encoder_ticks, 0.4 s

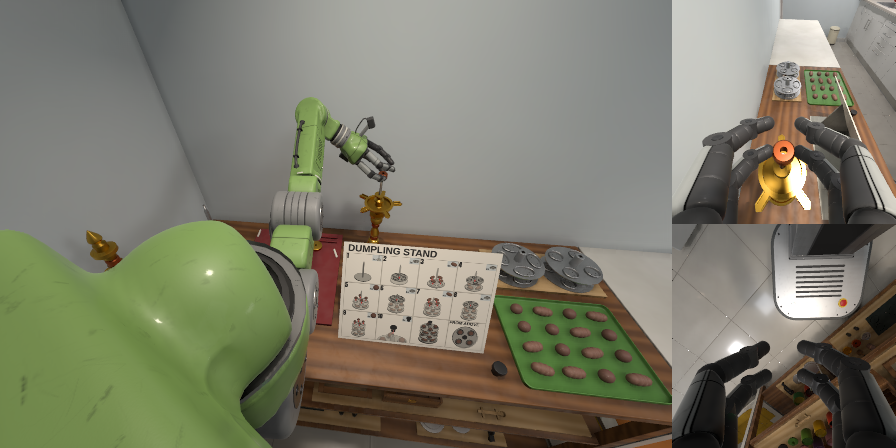R joints -10 -52 21 116 148 103 68, 192 -176 742, 0 0 -100, 0 100 0, 29, tips 18 -23 147, 18 23 146, -18 23 146, -18 -23 147. L joints 47 52 37 24 106 -132 67, 633 490 1193, 58 -58 -58, -70 -71 0, 21, tips 19 19 146, 18 -19 147, -18 -19 147, -18 19 147. Torso joints 735. Base. Head 50 42. Camera 86 66 1589, 48 57 -67, 77 -64 0
1929,1457,2285,3370,3732,3217,2826,29,18,-23,147,18,23,146,-18,23,146,-18,-23,147,2583,2639,2472,2323,3253,546,2808,21,19,19,146,18,-19,147,-18,-19,147,-18,19,147,735,0,0,2048,2616,2526

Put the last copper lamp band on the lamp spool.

1931,1457,2285,3370,3732,3217,2825,29,18,-23,147,18,23,146,-18,23,146,-18,-23,147,2583,2612,2464,2338,3237,565,2779,22,19,19,146,18,-19,146,-18,-6,142,-18,6,143,735,0,0,2048,2616,2526
